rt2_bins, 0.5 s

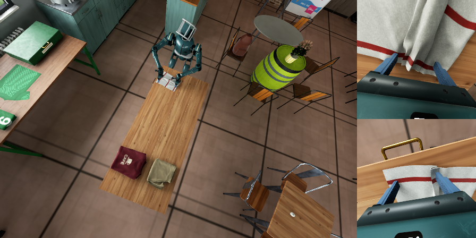R 561 -146 797, -2 0 -100, -100 0 2, 94. L 530 118 798, -8 0 -100, -100 0 8, 94. Base. Camera 1833 320 2724, -37 1 -93, -35 93 15

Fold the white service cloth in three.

0 128 128 128 128 128 128 36 123 129 128 128 128 128 38 128 128 128
